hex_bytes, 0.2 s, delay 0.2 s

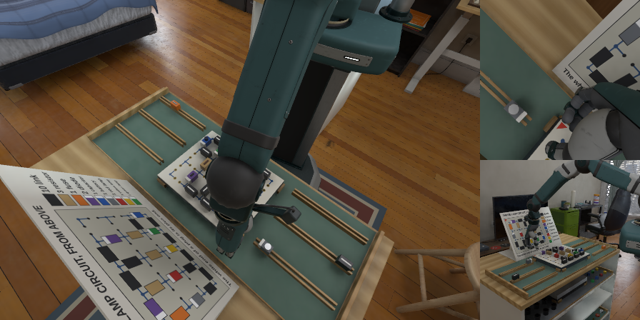R 41 501 167, 37 80 48, -49 60 -63, 17, tips 15 41 123, 22 72 99, 5 75 104. Base. Camera 599, 4 83 56, 100 -5 0

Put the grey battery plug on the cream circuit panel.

90481089B8027EA7E7D20800800800800800800800800800800800800
